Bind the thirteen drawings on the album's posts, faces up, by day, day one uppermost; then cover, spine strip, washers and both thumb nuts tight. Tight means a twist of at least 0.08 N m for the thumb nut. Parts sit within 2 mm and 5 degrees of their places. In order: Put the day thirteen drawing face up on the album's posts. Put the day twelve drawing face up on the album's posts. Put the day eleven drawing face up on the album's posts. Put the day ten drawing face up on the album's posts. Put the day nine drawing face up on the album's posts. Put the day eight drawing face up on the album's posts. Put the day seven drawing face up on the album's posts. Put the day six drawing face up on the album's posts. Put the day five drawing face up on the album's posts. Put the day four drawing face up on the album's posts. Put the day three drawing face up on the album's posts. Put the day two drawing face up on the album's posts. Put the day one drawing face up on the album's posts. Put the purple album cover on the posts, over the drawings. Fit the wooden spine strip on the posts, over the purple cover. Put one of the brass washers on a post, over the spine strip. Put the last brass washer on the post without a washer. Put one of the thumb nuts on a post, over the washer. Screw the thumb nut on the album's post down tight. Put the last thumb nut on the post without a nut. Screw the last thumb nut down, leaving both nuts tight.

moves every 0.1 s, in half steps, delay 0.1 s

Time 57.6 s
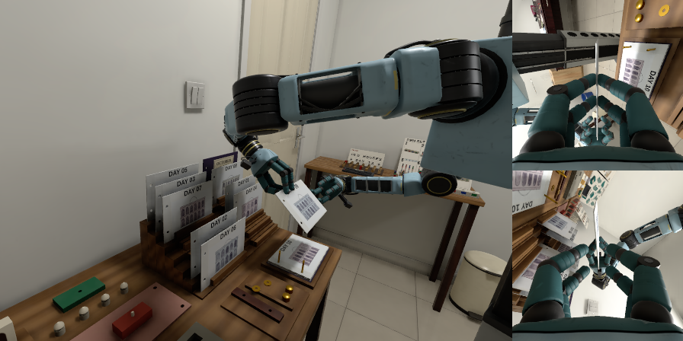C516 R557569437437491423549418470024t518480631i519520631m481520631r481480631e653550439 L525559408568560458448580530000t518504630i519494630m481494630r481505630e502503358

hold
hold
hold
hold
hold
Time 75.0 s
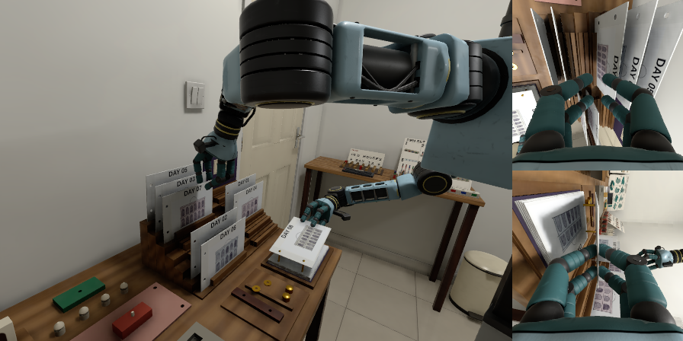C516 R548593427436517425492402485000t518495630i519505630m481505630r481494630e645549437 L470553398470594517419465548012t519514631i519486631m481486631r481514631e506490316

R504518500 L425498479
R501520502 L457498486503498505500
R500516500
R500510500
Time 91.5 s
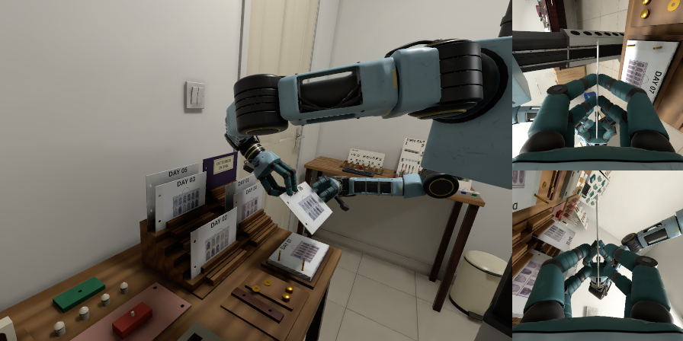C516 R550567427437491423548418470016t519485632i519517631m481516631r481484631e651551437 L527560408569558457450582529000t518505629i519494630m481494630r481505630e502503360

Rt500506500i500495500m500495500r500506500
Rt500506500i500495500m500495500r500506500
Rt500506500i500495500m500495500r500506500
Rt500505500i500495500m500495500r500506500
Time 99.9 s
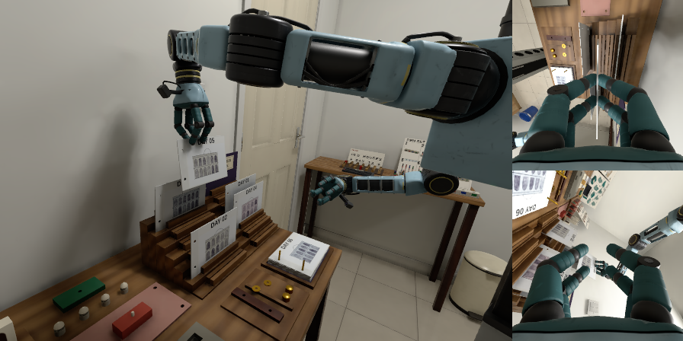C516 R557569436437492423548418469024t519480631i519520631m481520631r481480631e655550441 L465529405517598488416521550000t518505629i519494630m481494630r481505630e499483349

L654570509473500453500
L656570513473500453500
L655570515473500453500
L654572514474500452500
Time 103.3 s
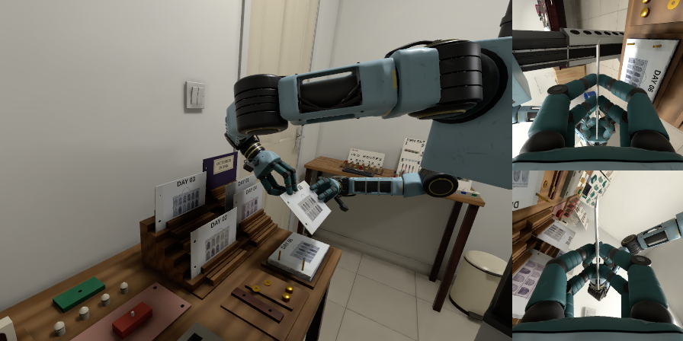C516 R550567426437492423550419468003t519491631i519510631m481508632r481490631e651551438 L527559409570558458450581529000t518505629i519494630m481494630r481505630e502503360

Rt500501500i500497500m500498499
Rt500511494i500482490m500480489r500518490
Rt500523485i500467475m500464473r500533475
Rt500530477i500459462m500456459r500542461
Rt500529479i500460464m500457460r500540463
Rt500528480m500458461 L499498498t500481489i500534474m500534473r500467475
L494494501t500493497i500513493m500513493r500487493
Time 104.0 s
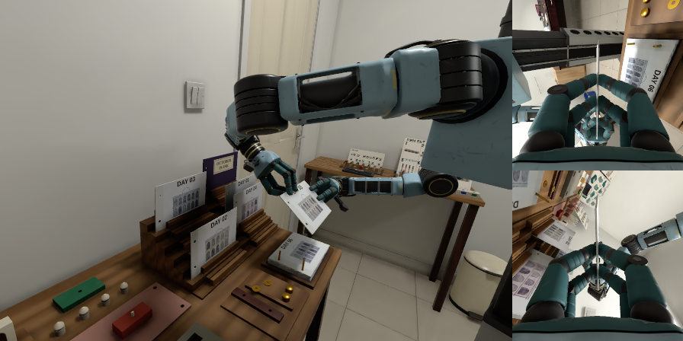C516 R550567426437492423550419468000t519495630i519505630m481506631r481495630e651551438 L527559409570558458450581529000t518505629i519494630m481494630r481505630e502503360

L487488505t500501500i500499500m500499500r500501500
L480480509501500502500t500503500i500497500m500497500r500503500
R506502503499500498500 L475474512504500507500t500505500i500495500m500496500r500505500
R506508503499500494500 L479474512510500517500t500511501i500488500m500489500r500512500
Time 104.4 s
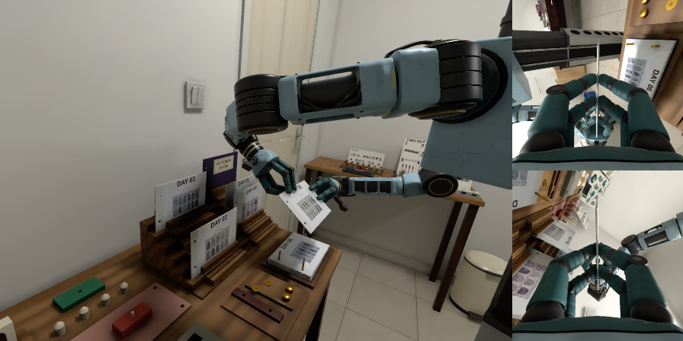C516 R549567426437492423550419468000t519494630i519505630m481506631r481495630e651551438 L525558409570558458450581529000t518508630i519492631m481492631r481508631e502503361

R505516504497502488500 L488478507516500528500i500489500
R508526505494502478500 L497482499525500543500i500492500r500508500
R508534505492502470500 L504484495533500555500i500497500r500503500e485454435
R508540505488502463500 L509486492538500564500
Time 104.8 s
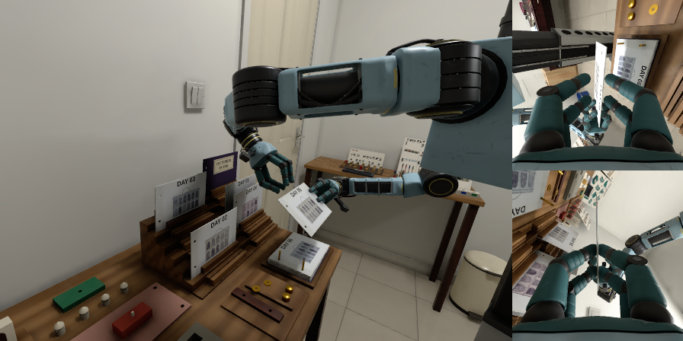C516 R550569427436494423545416469000t519495630i519505630m481506631r481495630e652551438 L522555411562569462440572535020t518518631i519482631m481482631r481518631e501499358

R507546508487504459500 L511486491540500567500t500496500i500504500m500505500r500496500
R505550509486504457500 L511488491542500568500m500505500
R506550510486504457500 L511488491543500570500
R504548511486504457500 L511490491542500568500t500498499i500504499m500505498r500496499
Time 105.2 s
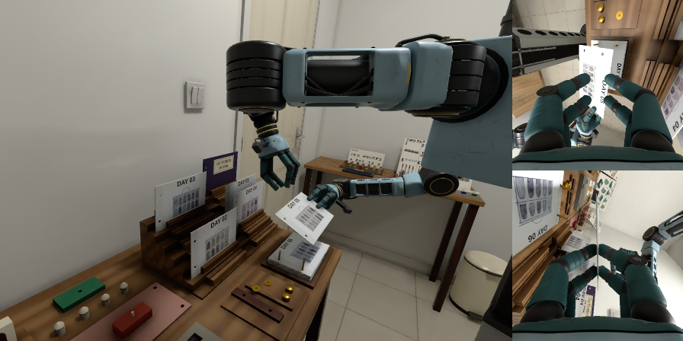C516 R551577428435502424526407474000t519495630i519505630m481506631r481495630e652550439 L522554410533592479420539546017t518516631i519483631m481484631r481516631e499492346

R504548511487504459500 L511490491541500566500t500490496i500516494m500516493r500484494
R506544510488504460500 L510492494536502558500t500497499i500505498m500505498r500495498
R505540509490502467500 L509494495531502549500t500492497i500513495m500513495r500487495
R505530504494502474500 L507496496520500534500t500505503i500493504m500492504r500507503
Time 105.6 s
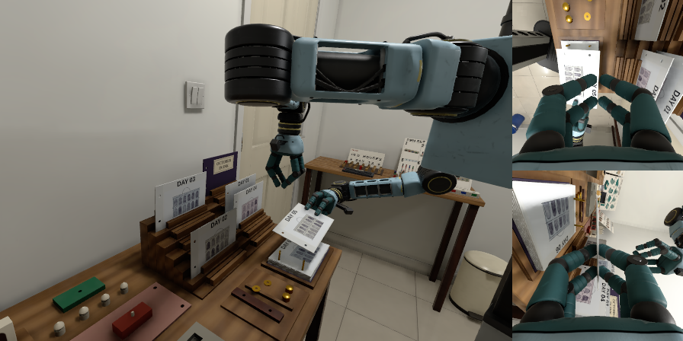C516 R551584430435512425504402481000t519495630i519505630m481506631r481495630e651549441 L523553409497600500414498551000t518509628i519493628m481494628r481507628e500490337

R504520502496502481500 L505496497513500522500
R503510501 Lm500492503
Li500495501
R503500501499500498500 L503498498501500502500i500498500
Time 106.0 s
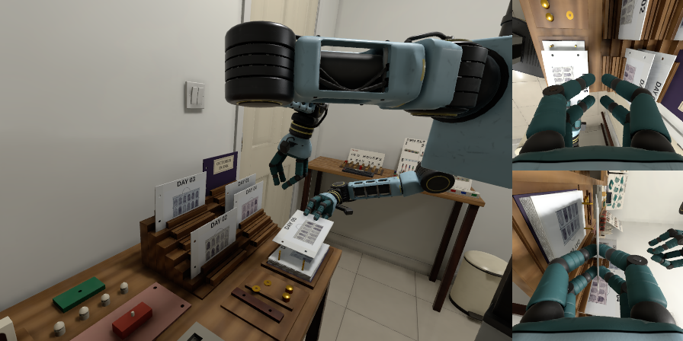C516 R551589431436517425492402484000t519495630i519505630m481506631r481495630e650548442 L523553409482598509416480550009t518513631i519488631m481488631r481513630e500491335

hold
hold
hold
R501500495 L498500504501500502500
R498500489 L492504510
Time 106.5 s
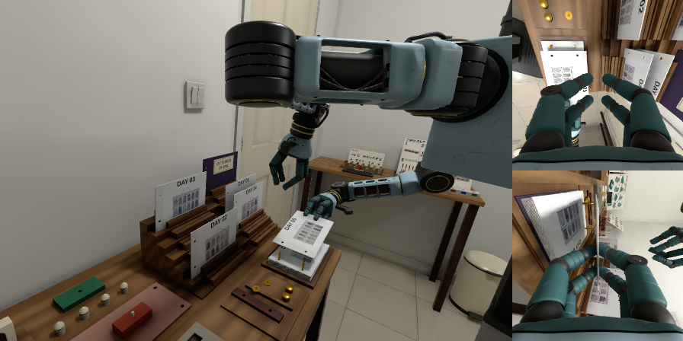C516 R551589431436517425491402485000t519495630i519505630m481506631r481495630e650548442 L523553409481598510416479550011t518514631i519486631m481486631r481514631e500491334

R494502478500498500500 L480508521503500505500
R492504470 L467514531504500507500
R493504472 L454518544506500510500
R496506477500498500500 L443524552506500510500
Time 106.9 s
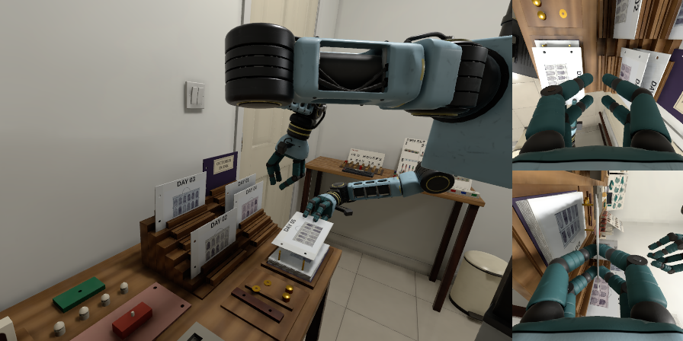C516 R550589429436517425491402485000t519495630i519505630m481506631r481495630e649549441 L520554411479597511416477549012t518514631i519486631m481486631r481514631e500491336

R498508485t500527481i500460463m500458460 L437524558507500512500e496504537
R499512491 L435524559508500514500e497502539
R498514497 L437524558508500514500
R497514499 L439524557508500514500
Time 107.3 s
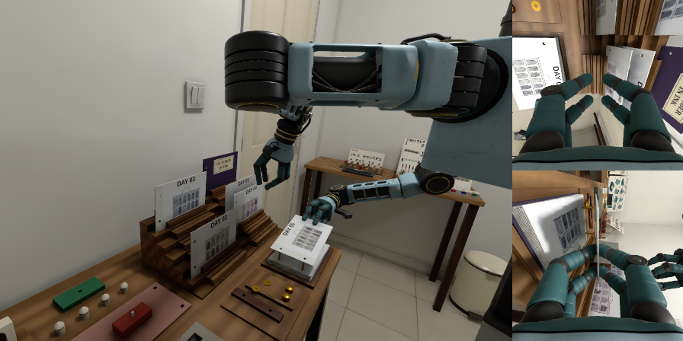C516 R549591426437517424491402485000t519495630i519505630m481506631r481495630e648549439 L510558420474596513418471549012t518514631i519486631m481486631r481514631e499492341

R503512498 L447524552510500513500
R510512494 L453522546509500511500
R510516494 L465516535508500509500
R505518497 L476510523
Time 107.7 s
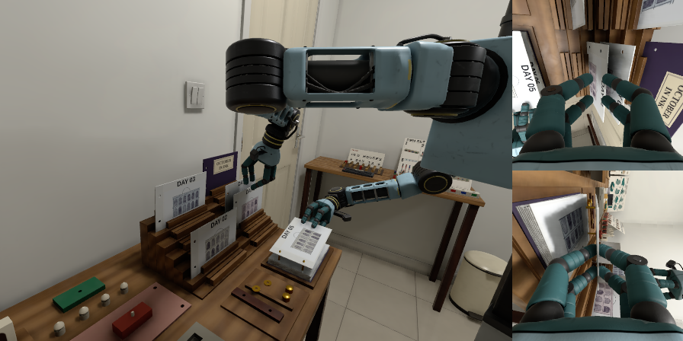C516 R549593425437517424491402485000t519495630i519505630m481506631r481495630e646549439 L501562428468593517419464547012t518514631i519486631m481486631r481514631e499493346

R501520497 L488504514503500505500
R498518497
hold
R499506494
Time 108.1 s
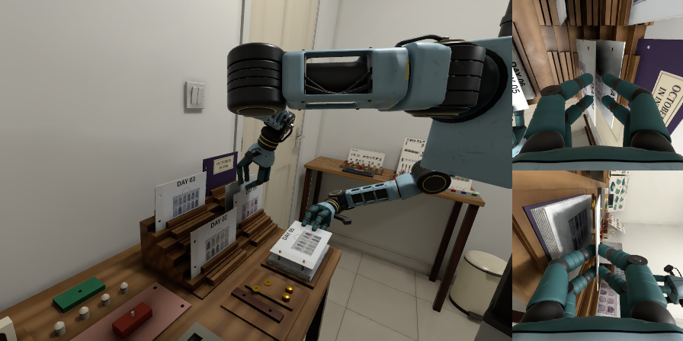C516 R549596426437517424491401485000t519495630i519505630m481505631r481494630e644548438 L498563432466592519421461547012t518514631i519486631m481486631r481514631e499494348

hold
hold
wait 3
L500498496
hold
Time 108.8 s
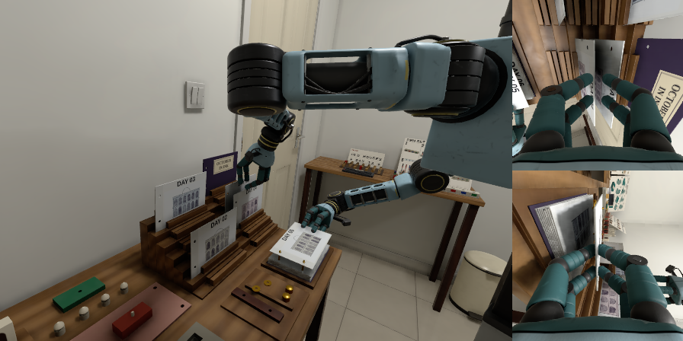C516 R549597426437517424491401485000t519494630i519505630m481505630r481494630e643548438 L498563432465592519421461546012t518514631i519486631m481486631r481514631e499494348

hold
hold
hold
R501498497500500500500
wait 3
